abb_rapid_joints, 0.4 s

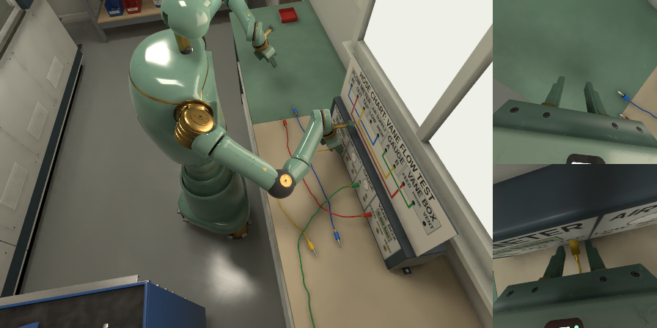R joints 66 37 -68 97 68 -92 84, 597 -189 878, 49 0 -87, -1 -100 0, 38. L joints 114 64 -113 140 94 -101 135, 413 282 969, 38 18 -91, 42 -91 0, 38. Torso joints 304. Base. Camera 201 -803 1813, 1 54 -84, 99 -14 -8
T_ROB_R: MoveAbsJ [66.3,36.5,-67.9,96.5,68.4,-92.4,84.0], vmax, fine, tool0;
T_ROB_R: g_MoveTo 38.0;
T_ROB_L: MoveAbsJ [113.9,64.0,-113.2,140.0,93.7,-101.2,135.0], vmax, fine, tool0;
T_ROB_L: g_MoveTo 38.3;
Set_torso [304.4];
Set_base [0.0,0.0,0.0];

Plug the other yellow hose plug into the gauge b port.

T_ROB_R: MoveAbsJ [66.8,40.3,-67.1,102.6,71.4,-96.0,87.2], vmax, fine, tool0;
T_ROB_L: MoveAbsJ [113.9,64.0,-113.2,140.1,93.7,-101.2,135.0], vmax, fine, tool0;
Set_base [0.1,0.0,0.0];
